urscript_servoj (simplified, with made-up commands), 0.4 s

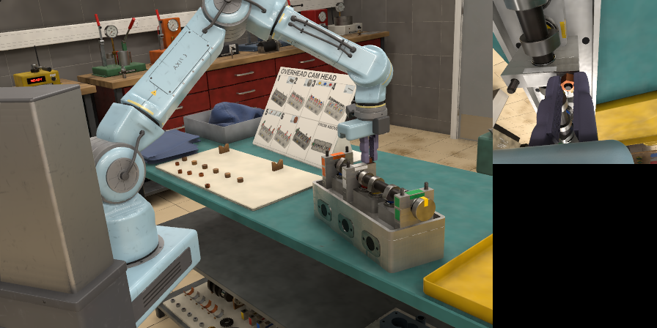R joints 26 46 -42 89 16 69 33, 416 -439 165, 0 0 -100, 77 -64 0, 12. Torso joints 505. Base. Camera -688 -627 535, 87 39 -32, 38 -92 -9
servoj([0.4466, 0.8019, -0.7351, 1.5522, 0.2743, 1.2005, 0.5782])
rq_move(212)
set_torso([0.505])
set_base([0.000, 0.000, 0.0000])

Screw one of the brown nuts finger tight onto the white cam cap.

servoj([0.3945, 0.8443, -0.8453, 1.5501, 0.3490, 1.2532, 0.8143])
rq_move(254)
set_base([0.000, 0.000, 0.0003])
